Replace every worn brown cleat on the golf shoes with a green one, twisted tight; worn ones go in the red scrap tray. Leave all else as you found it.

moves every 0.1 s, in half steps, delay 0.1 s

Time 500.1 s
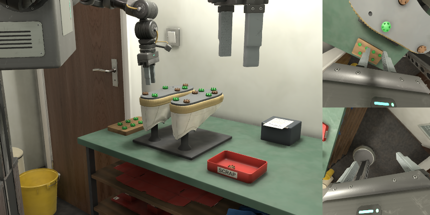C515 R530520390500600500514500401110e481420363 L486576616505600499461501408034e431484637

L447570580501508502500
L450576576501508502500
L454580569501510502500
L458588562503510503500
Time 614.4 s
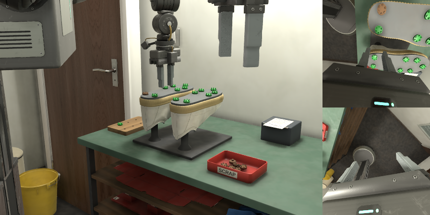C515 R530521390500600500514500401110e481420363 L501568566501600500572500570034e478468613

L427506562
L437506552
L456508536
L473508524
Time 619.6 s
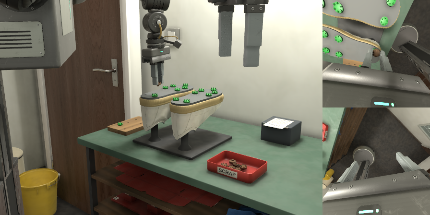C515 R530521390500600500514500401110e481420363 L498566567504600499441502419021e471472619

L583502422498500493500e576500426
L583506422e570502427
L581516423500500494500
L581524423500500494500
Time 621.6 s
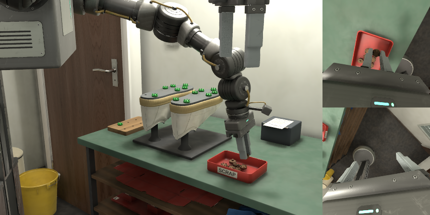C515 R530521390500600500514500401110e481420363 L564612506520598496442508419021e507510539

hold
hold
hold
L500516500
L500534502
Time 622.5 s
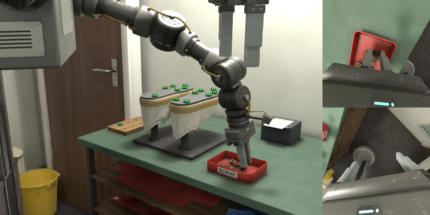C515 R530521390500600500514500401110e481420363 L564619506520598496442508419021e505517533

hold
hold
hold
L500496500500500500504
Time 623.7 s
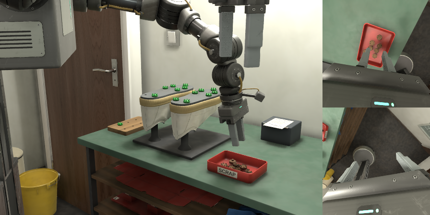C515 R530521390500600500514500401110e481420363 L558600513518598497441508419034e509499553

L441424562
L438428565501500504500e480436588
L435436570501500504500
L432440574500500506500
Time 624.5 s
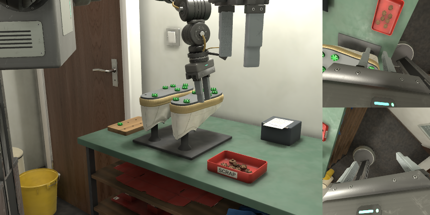C515 R530521390500600500514500401110e481420363 L533573539514599497441506419034e499477590

L422470581
L421476583501500504500
L421484583501500504500
L421490583500500506500
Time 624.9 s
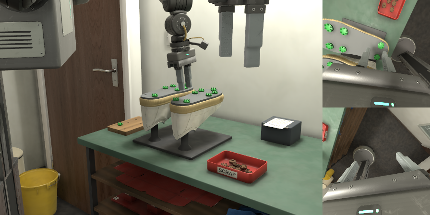C515 R530521390500600500514500401110e481420363 L518567555512599497441505419034e486472606

L421496585
L421502583501500504500e409502568
L419508583503500505500
L422512581
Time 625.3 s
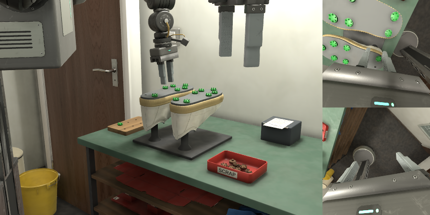C515 R530521390500600500514500401110e481420363 L503566572509600498441504420034e468472621

L424520582501500504500
L424526580
L424532580501500504500
L427538579
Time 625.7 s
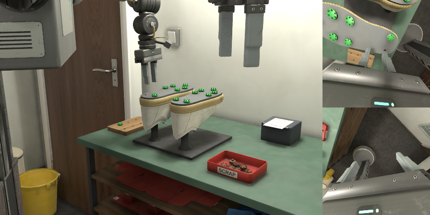C515 R530521390500600500514500401110e480420363 L487569588507600498441503420034e447477633

L429546577501500502500
L431550571501500502500
L433558570501500504500
L438562567501500504500
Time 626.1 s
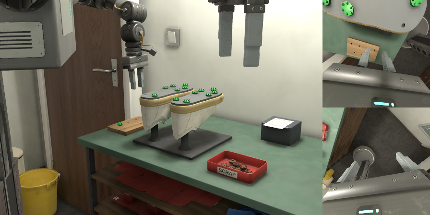C515 R530521390500600500514500401110e480420363 L473578604505600499440502420034e425484638

L440570565
L443576562501500502500
L447584555501500502500
L455588548501500502500
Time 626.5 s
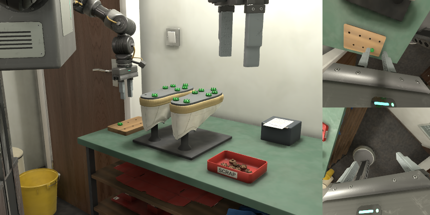C515 R530521390500600500514500401110e480420363 L461592617502600499440500420034e413488638

L464588538501500502500
L474584529501500502500e530524497
L485566517
L492542506
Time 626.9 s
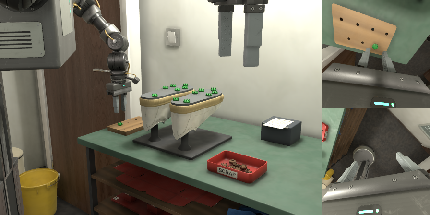C515 R530521390500600500514500401110e480420363 L453610625500600500440500420034e416492638

L500518502
L498506500
hold
hold
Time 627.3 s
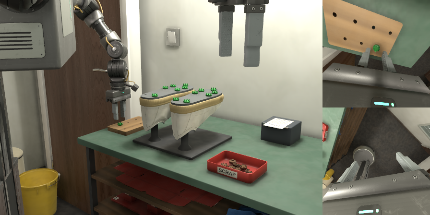C515 R530520390500600500514500401110e480420363 L452615626500600500440500420034e419494638

hold
hold
hold
L500514498
L502528499e517518496
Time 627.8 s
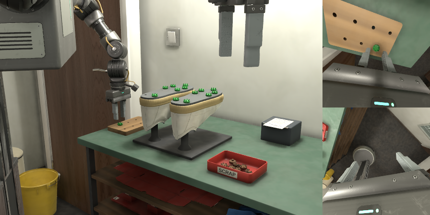C515 R530521390500600500514500401110e480420363 L452615626500600500440500420034e419494638

L502536499e522524495
L500532500e516522496
L502522500500500500500
L500510500
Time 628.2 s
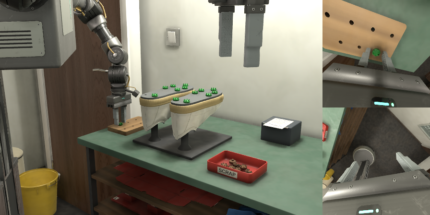C515 R530521390500600500514500401110e481420363 L452622626500600500440500420034e422498637

L500502498
hold
hold
L500500500500500500466
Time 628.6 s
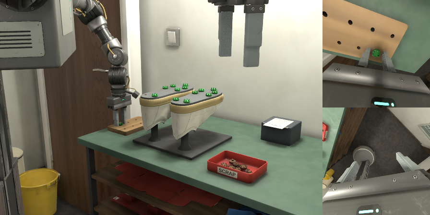C515 R530521390500600500514500401110e481420363 L452623626500600500440500420034e423499637

hold
hold
hold
hold
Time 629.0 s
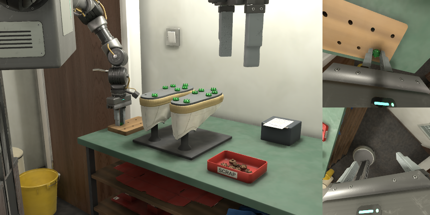C515 R530521390500600500514500401110e481420363 L452623626500600500440500420021e423499637

hold
L500496500
L502482499
L506464493
L513438483
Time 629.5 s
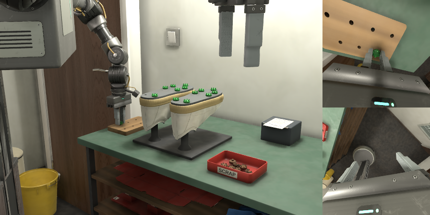C515 R530521390500600500514500401110e481420363 L453621625500600500440500420021e422498637

L518420469
L527408459
L532406454
L535408449
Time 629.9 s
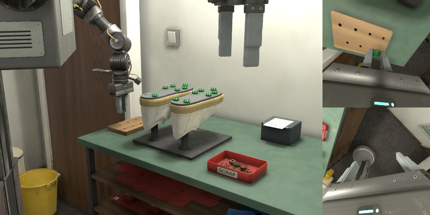C515 R530521390500600500514500401110e481420363 L456607620500600500440500420021e417493638

L538410446
L541416442
L545420437
L548426432
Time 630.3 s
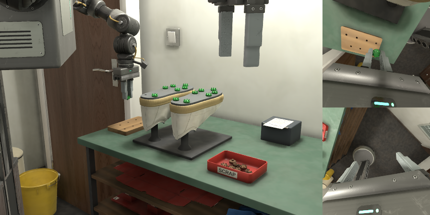C515 R530521390500600500514500401110e481420363 L464587608500600500440500420021e418490638

L549430428e584484492
L552438424e600474486
Re500500500 L554444423e611460478
Re500500500 L552458424e611454470
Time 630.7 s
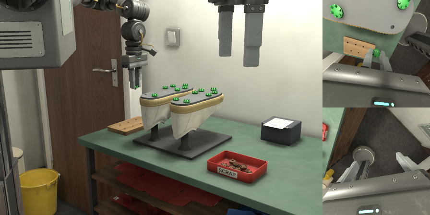C515 R530520390500600500514500401110e481420363 L474573594500600500440500420021e434487636

L546472433e599454465
L533484449e573466471
L522492468e544486480
L510498484e521500489
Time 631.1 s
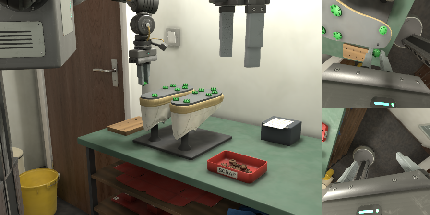C515 R530521390500600500514500401110e481420363 L483568582500600500440500420021e453478630

Le504502499
hold
hold
hold
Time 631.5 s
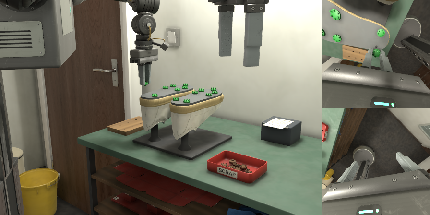C515 R530520390500600500514500401110e481420363 L484568581500600500440500420021e456478629

hold
hold
L500516500
L500534500
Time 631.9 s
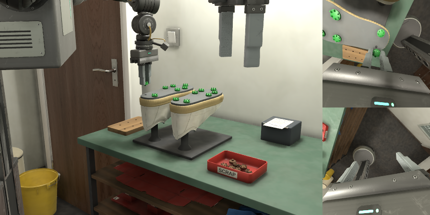C515 R530521390500600500514500401110e481420363 L484568580500600500440500420021e456478629

L500540500
L500534500
L500526500
L500518500
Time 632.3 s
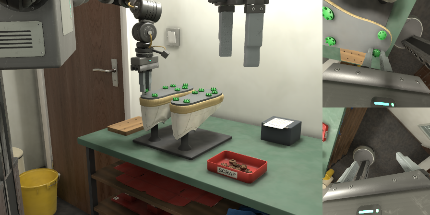C515 R530521390500600500514500401110e481420363 L484576581499600500440500420021e457482629

L500510498
L500506500500502500500
L500504502502516500500
L500502502500536500500
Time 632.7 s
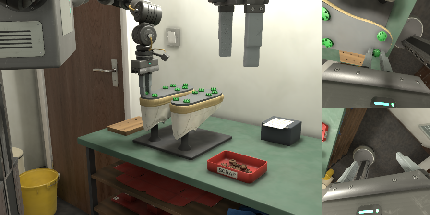C515 R530521390500600500514500401110e481420363 L484578580500600500439499421021e458484629

L500502502500570500500
L500502502500600500500e504498499
L500502502500618500500
L500502502500620498500
